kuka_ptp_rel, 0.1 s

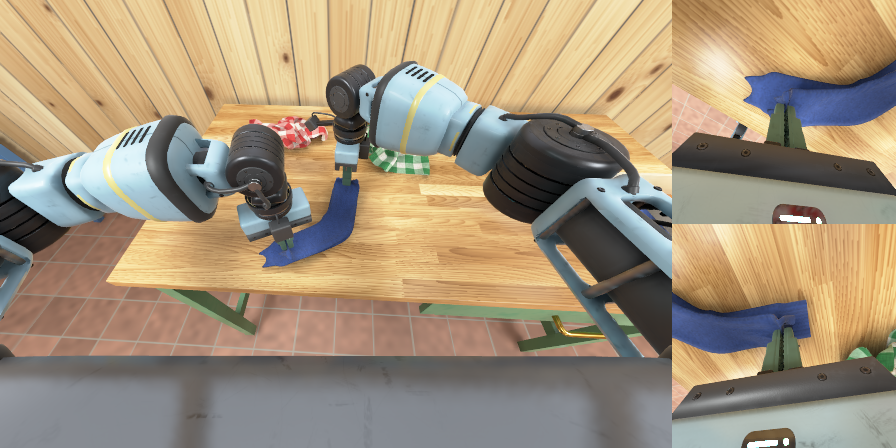R joints 116 4 -88 55 86 -89 148, 623 -27 846, -1 0 -100, 99 -14 -1, 3. L joints 110 32 -84 115 -98 94 105, 437 103 847, 0 0 -100, 39 -92 0, 3. Torso joints 357. Base. Head 0 55. Camera 204 0 1246, 57 0 -82, 0 -100 0

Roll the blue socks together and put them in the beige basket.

R: PTP_REL {A1 -0.46, A2 -0.41, A3 -0.06, A4 -0.76, A5 -0.31, A6 0.37, A7 -0.33}
R: GRIP(0.0)
L: PTP_REL {A1 -0.47, A2 0.12, A3 -0.30, A4 -0.17, A5 -0.60, A6 -0.39, A7 -0.27}
L: GRIP(0.0)
